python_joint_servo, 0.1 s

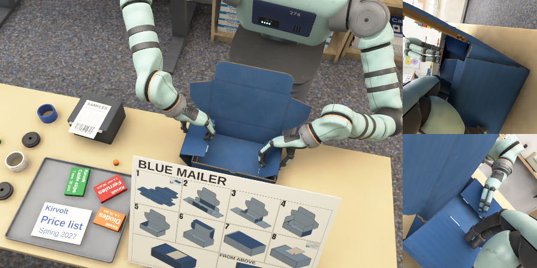R joints 135 57 -128 85 -25 59 79, 578 -117 868, 0 2 -100, -9 100 2, 47, tips 13 7 104, 17 68 105, 3 66 105. L joints 52 40 -17 114 87 -87 -17, 572 103 815, 49 -7 -87, -8 99 -12, 31, tips 13 -24 103, 15 -68 105, 1 -67 104. Torso joints 104. Base. Camera 1100 69 1717, -52 -17 -84, -34 94 2
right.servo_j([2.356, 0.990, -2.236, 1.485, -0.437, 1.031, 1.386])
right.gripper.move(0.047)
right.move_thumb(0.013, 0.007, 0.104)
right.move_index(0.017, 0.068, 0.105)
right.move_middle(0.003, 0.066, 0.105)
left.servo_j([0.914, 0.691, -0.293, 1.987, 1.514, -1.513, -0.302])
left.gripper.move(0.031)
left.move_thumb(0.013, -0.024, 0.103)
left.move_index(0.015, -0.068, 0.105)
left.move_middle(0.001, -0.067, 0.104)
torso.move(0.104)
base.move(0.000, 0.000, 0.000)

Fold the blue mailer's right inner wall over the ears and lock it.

right.servo_j([2.349, 0.980, -2.243, 1.480, -0.445, 1.024, 1.388])
right.gripper.move(0.029)
right.move_thumb(0.013, 0.013, 0.104)
right.move_index(0.018, 0.063, 0.105)
right.move_middle(0.003, 0.061, 0.105)
left.servo_j([0.922, 0.692, -0.311, 1.970, 1.504, -1.531, -0.293])
left.gripper.move(0.016)
left.move_thumb(0.018, -0.055, 0.089)
left.move_index(0.016, -0.039, 0.098)
left.move_middle(0.003, -0.050, 0.101)
torso.move(0.103)
